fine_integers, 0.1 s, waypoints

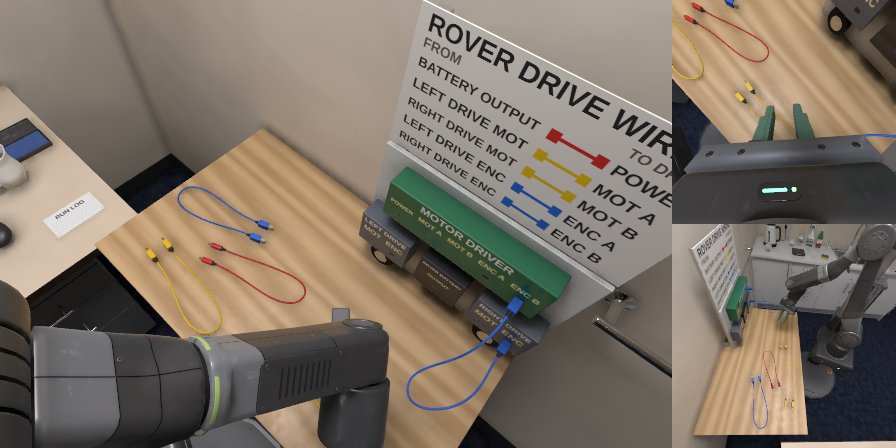R 73 -417 158, 47 -21 -85, -31 -95 7, 26. Camera -67 -296 843, 45 -30 -84, -47 -88 6
7294,-41721,15808,28601,-4246,7809,2582

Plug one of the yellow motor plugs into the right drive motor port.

15104,-36949,7327,30274,2793,9500,2582
